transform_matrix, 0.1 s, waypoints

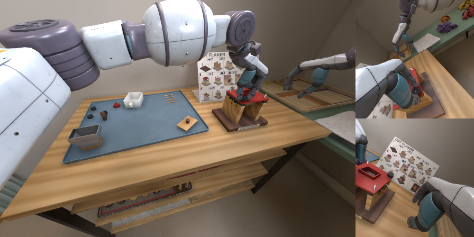R 704 -590 166, 11 5 -99, 99 11 11, 45, tips 22 25 153, 29 90 155, 6 91 154. L 676 -335 168, 0 0 -100, -20 98 0, 9, tips 17 -36 153, 27 -76 155, 9 -56 87. Camera 263 -9 401, 78 -8 -62, -11 -99 0
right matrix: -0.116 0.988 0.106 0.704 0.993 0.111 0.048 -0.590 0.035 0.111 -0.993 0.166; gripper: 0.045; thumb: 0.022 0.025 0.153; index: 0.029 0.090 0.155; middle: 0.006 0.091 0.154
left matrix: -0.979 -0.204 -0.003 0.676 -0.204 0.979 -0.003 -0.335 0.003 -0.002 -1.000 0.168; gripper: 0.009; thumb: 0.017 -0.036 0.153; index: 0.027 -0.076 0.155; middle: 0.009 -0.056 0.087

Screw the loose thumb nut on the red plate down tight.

right thumb: 0.022 0.024 0.153
left matrix: -0.979 -0.203 -0.003 0.676 -0.203 0.979 -0.003 -0.335 0.003 -0.002 -1.000 0.167; gripper: 0.013; thumb: 0.017 -0.033 0.152; index: 0.029 -0.078 0.154
